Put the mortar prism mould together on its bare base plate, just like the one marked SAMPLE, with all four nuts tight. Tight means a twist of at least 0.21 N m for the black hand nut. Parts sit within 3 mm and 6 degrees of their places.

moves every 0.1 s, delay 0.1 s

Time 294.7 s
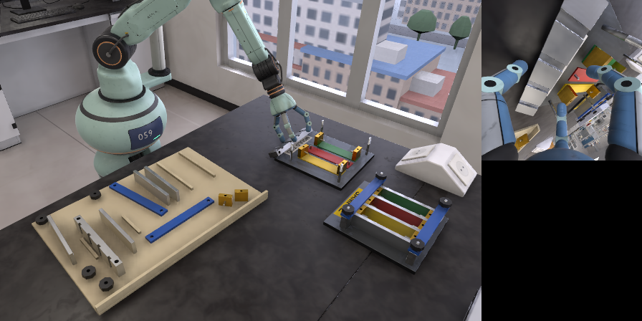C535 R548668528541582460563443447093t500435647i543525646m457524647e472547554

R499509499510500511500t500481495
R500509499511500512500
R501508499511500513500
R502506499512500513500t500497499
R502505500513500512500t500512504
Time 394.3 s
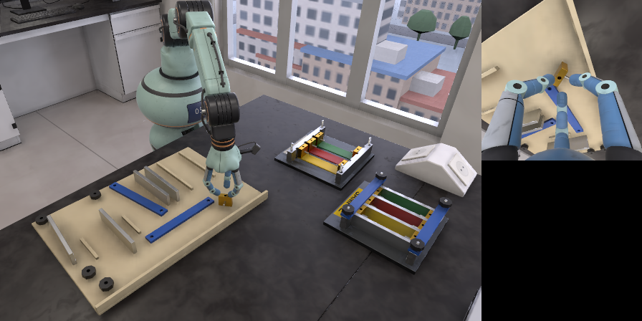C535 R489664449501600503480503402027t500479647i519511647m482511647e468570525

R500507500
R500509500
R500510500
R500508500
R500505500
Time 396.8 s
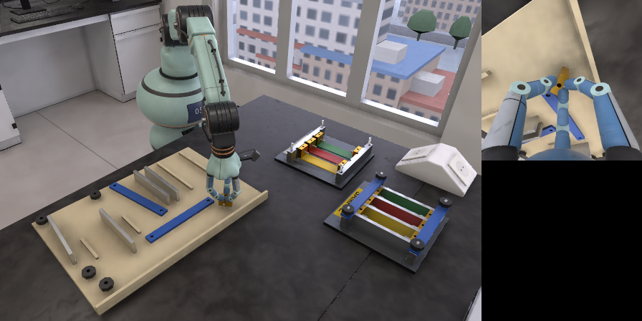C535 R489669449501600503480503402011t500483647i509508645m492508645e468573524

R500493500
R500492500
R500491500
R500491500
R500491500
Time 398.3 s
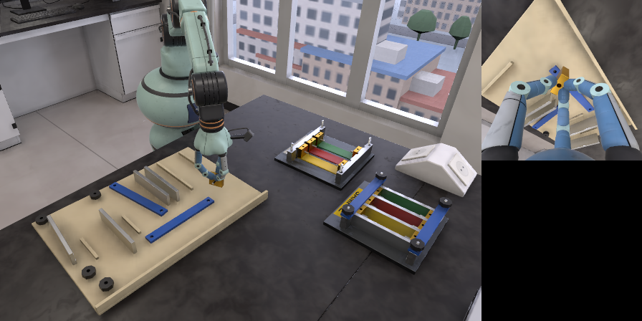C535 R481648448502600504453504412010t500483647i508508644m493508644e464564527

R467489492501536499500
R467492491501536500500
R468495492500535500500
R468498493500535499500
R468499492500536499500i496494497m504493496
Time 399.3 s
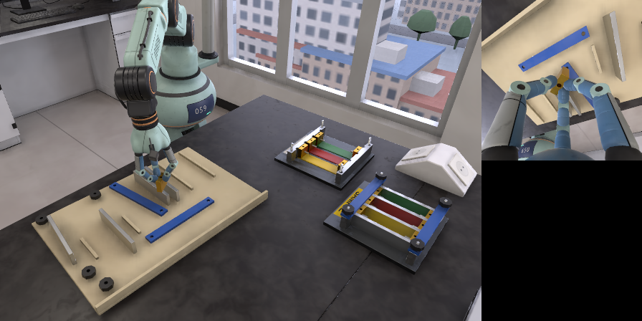C535 R446644439507600498404508528010t500483647i508508644m493508644e444562525

R475501494499527500500
R481501496499521500500
R487501497499515500500
R493502498500508500500
R498501500500502500500
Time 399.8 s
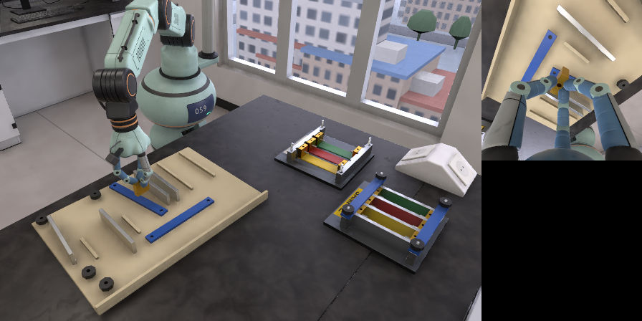C535 R435645436506600494424509564010t500483647i508508644m493508644e439564524

hold
R501499500
hold
hold
B500501500
B500503500
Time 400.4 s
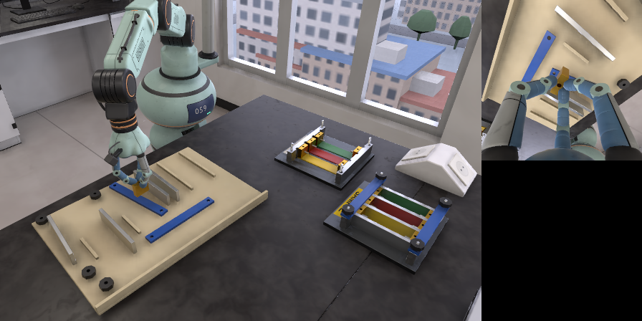C535 R435645436506600494424509565010t500483647i508508644m493508644e438564524

B500506500
B499508500
B499510500
B499512500
B500515500
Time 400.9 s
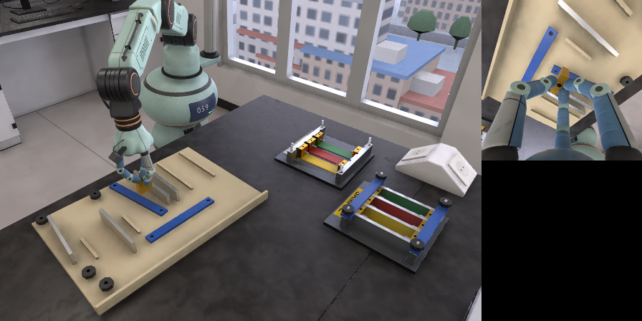C535 R437645439506600494424509565010t500483647i508508644m493508644e441564527

Rt500511495m504492497 B499517499
B499519499
B499521500
B499523500
R500499500 B499525500
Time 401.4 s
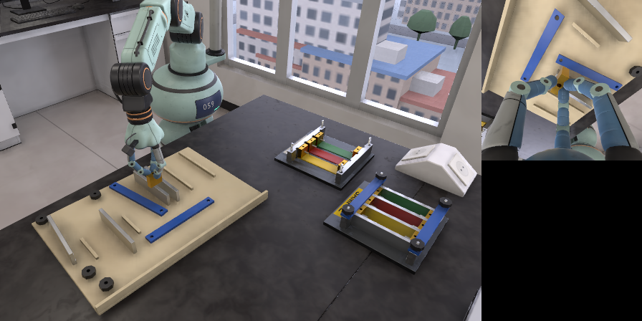C535 R443645446506600494424509565010t500483647i508508644m493508644e446564534

B499526499
B498528499
B498530500
B498532500
B498533499
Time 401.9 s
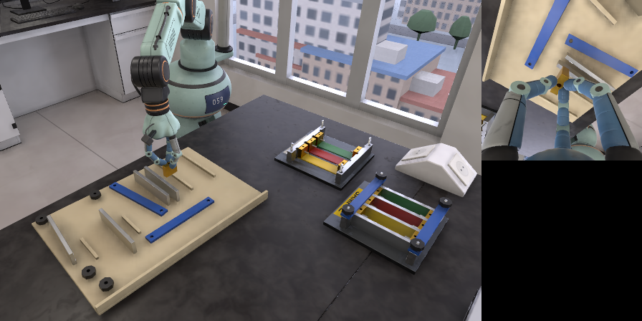C535 R452645458506600494424509565010t500483647i508508644m493508644e456564546

B498534499
B498535500
B498537500
B499537499
B499538499
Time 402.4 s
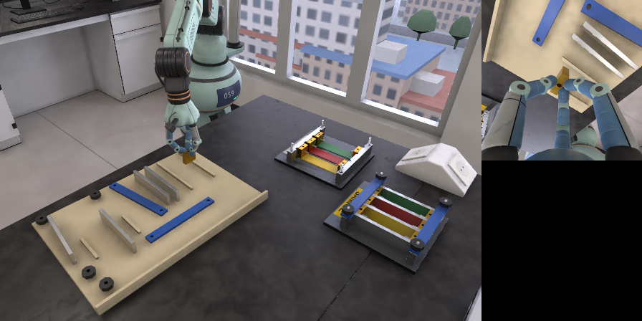C535 R463645473506600494425509565010t500483647i508508644m493508644e467564561

B498538499
B497539500
B498539500
B498540499
B498540499
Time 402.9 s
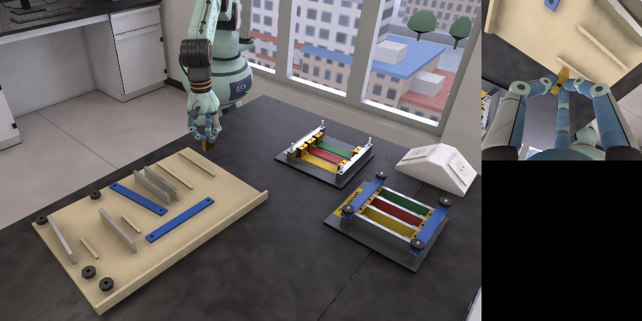C535 R476645490506600494425509565010t500483647i508508644m493508644e481564578

B498541499
B498540500
B498539500
B498539499
B498539499
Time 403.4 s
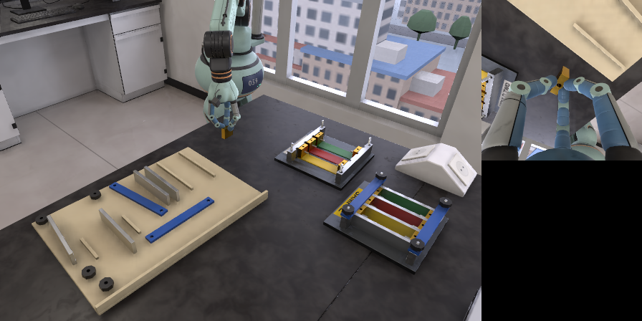C535 R490645507506600494425509565010t500483647i508508644m493508644e494564595

B498538499
B498537500
B498536500
B498535499
B498534499
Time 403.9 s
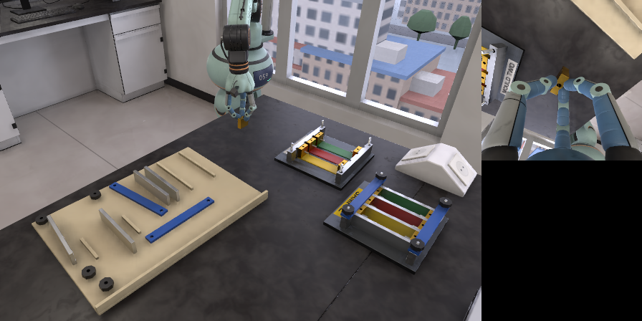C535 R503645523506600494425509566010t500483647i508508644m493508644e507564611

B498533500
B498531500
B499529499
B499528499
B499526500
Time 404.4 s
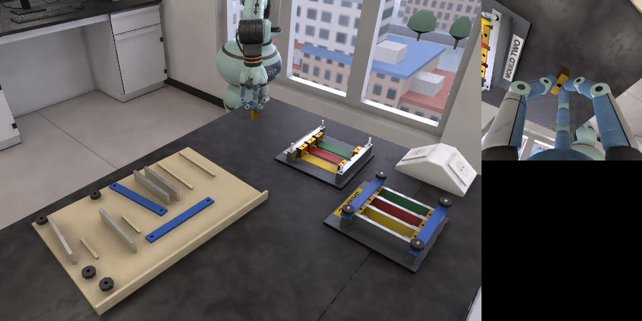C535 R514645537506600494425509566010t500483647i508508644m493508644e518564625

B499524500
B499522500
B498520499
B499519499
B499517500
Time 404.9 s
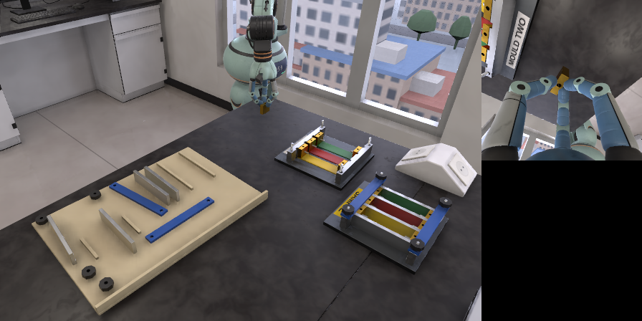C535 R522645546506600494425508566010t500483647i508508644m493508644e526564635

B499514500
B499512500
B500510500
B500507500
Ri497493497m503491496 B500505500
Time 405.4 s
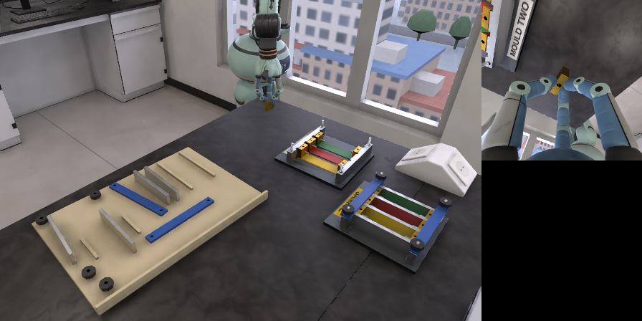C535 R526645552506600494425509566010t500483647i508508644m493508644e531564640

hold
Ri495495497m505493496 B502501500
B509500500
B520500500
B532500500
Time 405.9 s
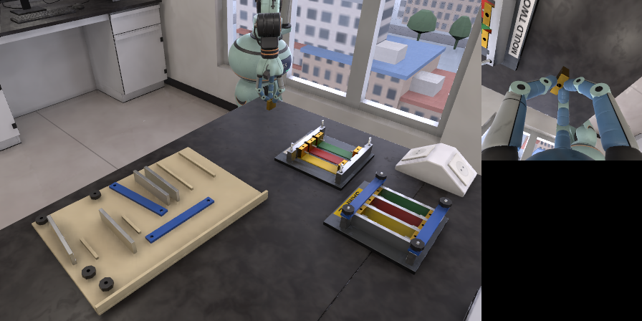C535 R528645553506600494425509566009t500483647i508508644m493508644e533564640

B542500500
B551499499
B557499499
B561500500
B565500500
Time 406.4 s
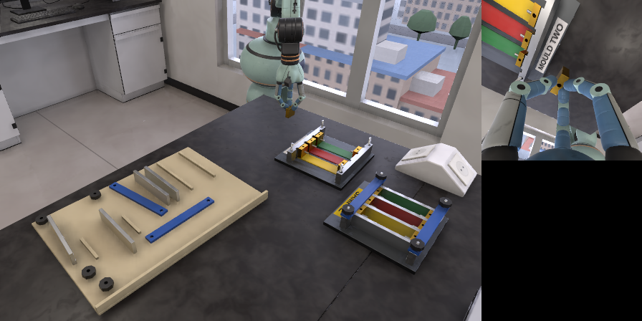C535 R545645536506600494425509566009t500483647i508508644m493508644e550564624

B566499500
B564499500
B561499500
B555500499
B547500499
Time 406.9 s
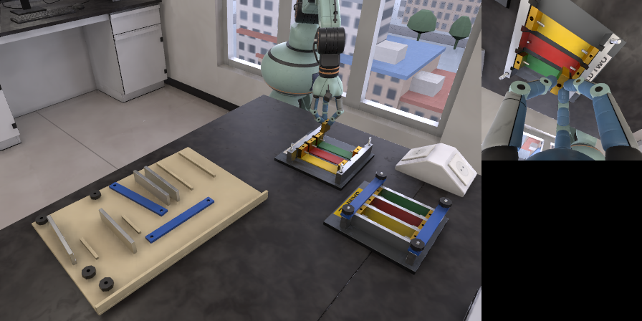C535 R571645512506600494425508566009t500483647i508508644m493508644e576564600

B540500500
B531499500
B519500500
B508500500
hold
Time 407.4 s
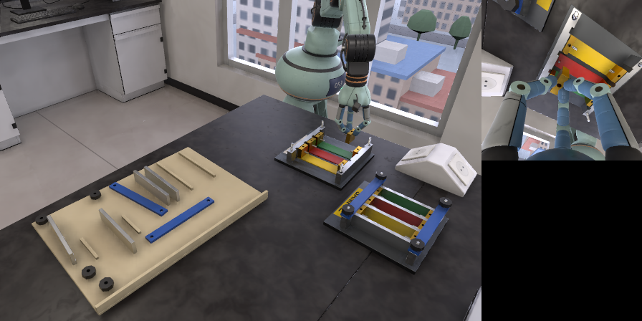C535 R586645498506600494426508566009t500483647i508508644m493508644e591564586

hold
hold
hold
hold
hold
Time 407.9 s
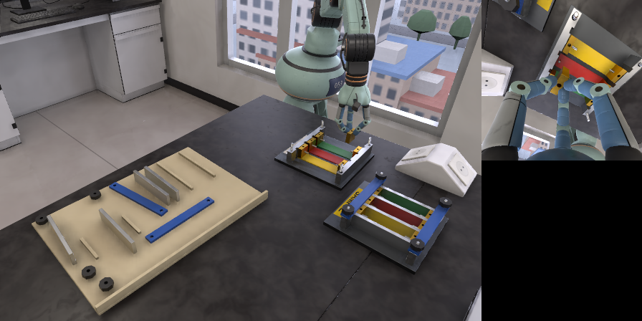C535 R586645498506600494426509566009t500483647i508508644m493508644e591564586

hold
R502503499
R505508497500499500500
R504516497
R501524499
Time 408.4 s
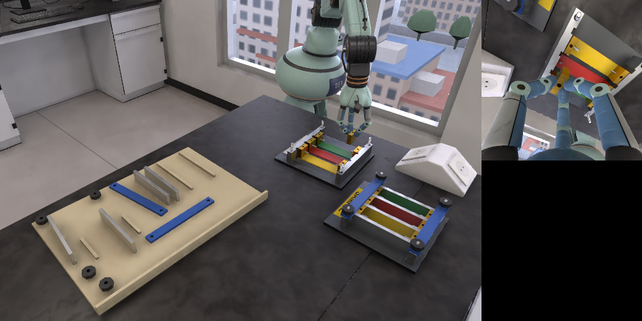C535 R587647498506600494425508566009t500483647i508508644m493508644e591565586

R500527500
R500527500
R500522500
R500516501
R500507501
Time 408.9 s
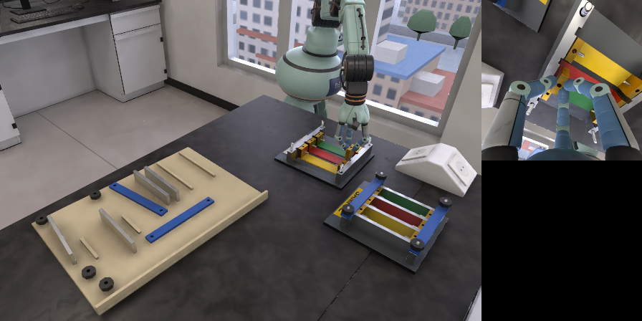C535 R587660497506600494425508566009t500483647i508508644m493508644e591572583

R500502500
hold
hold
R500500500500500499500
R501501499499499499500
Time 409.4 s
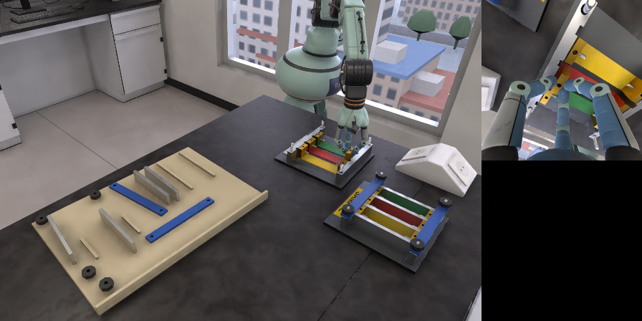C535 R587662497506600494425509566009t500483647i508508644m493508644e591573583

R501502499
R501502499
R501501499500500499500
R500502500
R499502500
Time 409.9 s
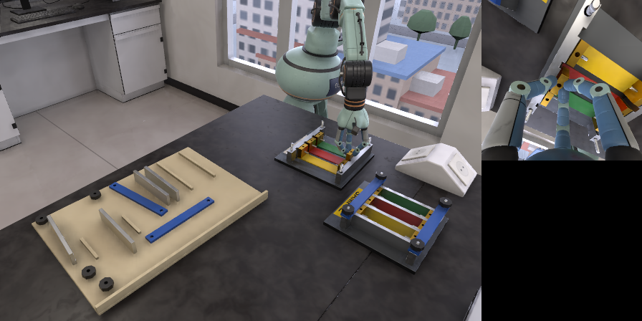C535 R588663497507599493424510565009t500483647i508508644m493508644e591573583

R500502500
R500502500
R500502500
R500501500
hold
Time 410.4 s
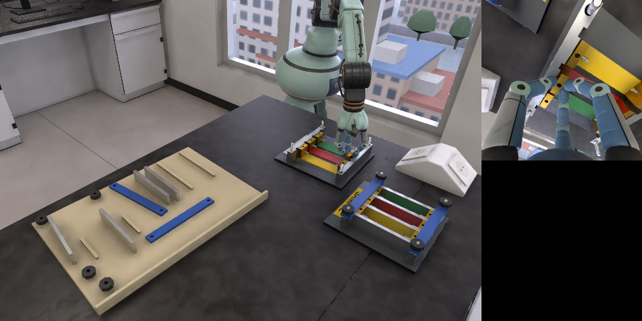C535 R588665497508599493425511565009t500483647i508508644m493508644e591574583

hold
R500501500t500509496i497495498m504494497
Rt500504498i503498500m497498500
Rt500497499i509502502m491502502
Rt500495500i510503502m489503502
Rt500495500i510502502m488502502
Rm494502501
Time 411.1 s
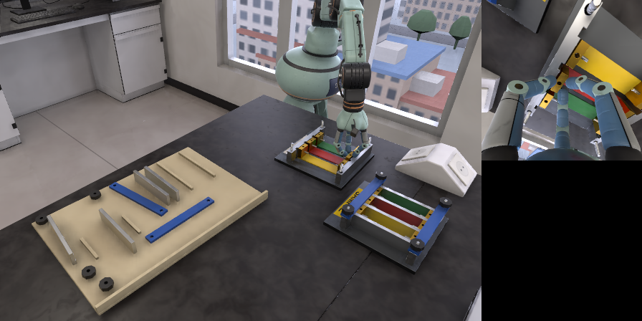C535 R587665497508599493425511565019t500481646i514509646m487509646e591574583

Rt500497500i502501500m498501500
hold
Rt500499500i499500500
Rt500501500
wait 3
R500494500
R500487500
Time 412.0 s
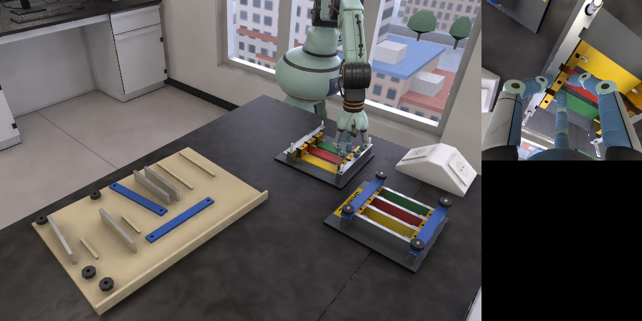C535 R588665497508599493425510565027t500478646i518511646m481511646e591574582

R500479501
R500476501
R500478500
R500484500
R500491499
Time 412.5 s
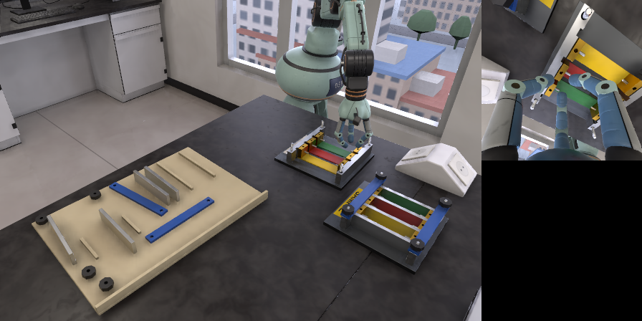C535 R588655497508599493425510565027t500478646i518511646m481511646e591569584

R500497500
R500500500
hold
B499500500
B494500500
B484500500
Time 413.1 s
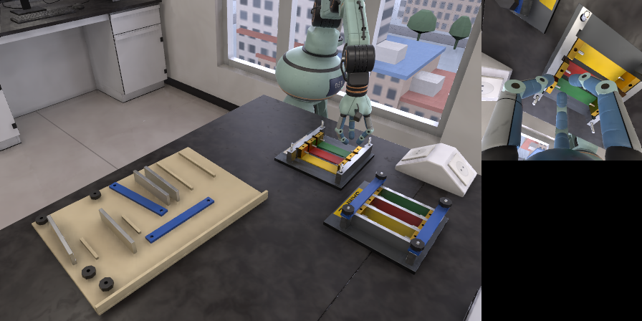C535 R588652497508599493425510565027t500478646i518511646m481511646e591568585

B473499500
B462499500
B453499500
B446499500
B440499499
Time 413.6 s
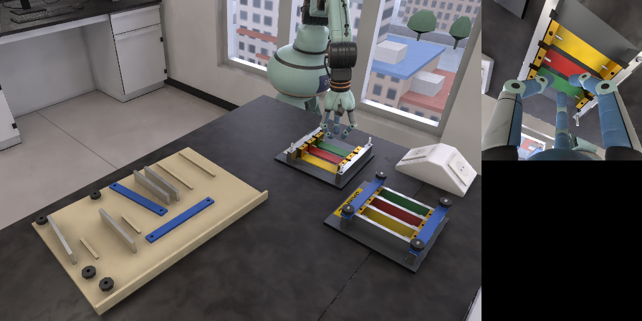C535 R575653507508599493425510565027t500478646i518511646m481511646e579568595

B436499499
B435499500
B435499500
B438499500
B443499500
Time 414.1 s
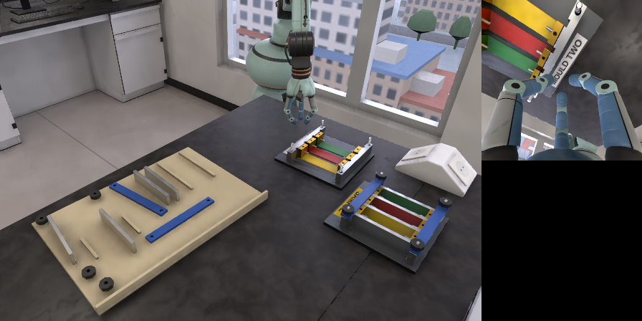C535 R549652531508599493425510565027t500478646i518511646m481511646e553568619

B450499500
B457499499
B466499499
B477500500
B487500500
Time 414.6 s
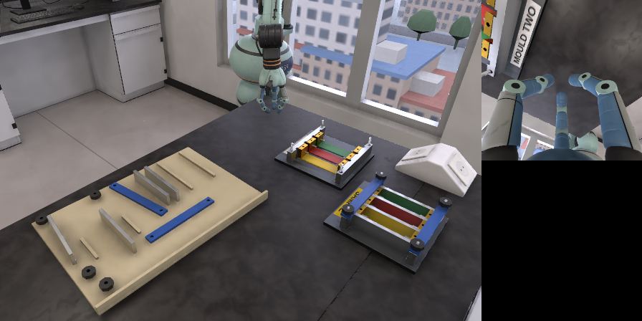C535 R529652549508599493425511565027t500478646i518511646m481511646e533568636

hold
B501498500
B501496500
B500494500
B500492500
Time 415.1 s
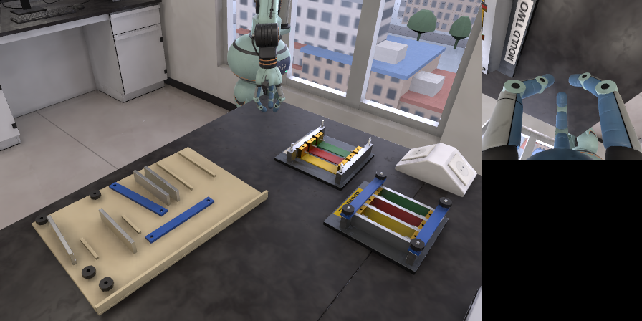C535 R527652550508599493425510565027t500478646i518511646m481511646e530568638

B500491500
B500489501
B500487501
B500485500
B501483500
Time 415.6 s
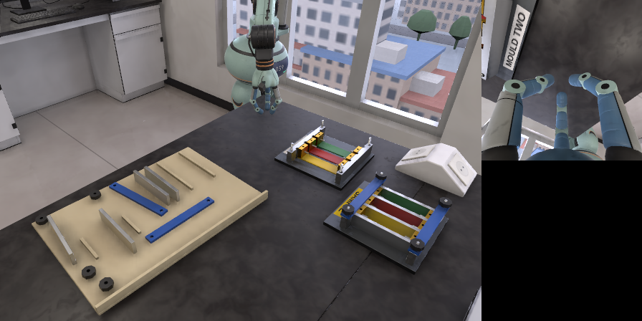C535 R523652546508599493425510565027t500478646i518511646m481511646e527568633

B501481500
B501480500
B501478500
B501477501
B501475501
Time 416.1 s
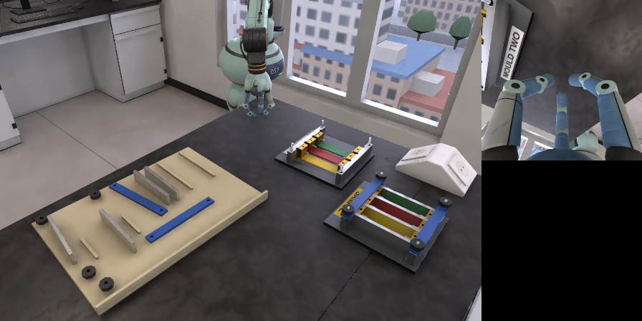C535 R516652538508599493425510565027t500478646i518511646m481511646e520568625

B501474500
B501473500
B501471500
B501469501
B501468501
